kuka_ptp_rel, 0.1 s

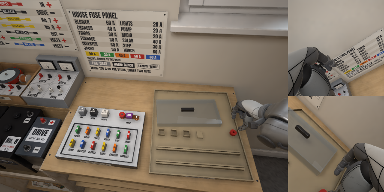R joints 50 82 -86 92 60 -17 38, 637 -539 101, 0 0 -100, 99 14 0, 23, tips 14 24 135, 16 77 136, 7 47 80, -11 44 71. L joints 98 41 -49 93 70 -105 65, 688 69 619, 0 0 -100, -100 0 0, 104, tips 9 10 133, 25 -112 135, 7 -113 135, -11 -113 131. Torso joints 833. Base. Camera 257 -187 711, 65 4 -76, 2 -100 -3

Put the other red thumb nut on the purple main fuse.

R: PTP_REL {A1 -0.75, A2 -0.73, A3 -0.05, A4 -1.25, A5 0.08, A6 0.90, A7 -0.47}
R: GRIP(22.2)
L: PTP_REL {A1 0.00, A2 0.02, A3 0.02, A4 0.05, A5 0.01, A6 -0.02, A7 0.02}
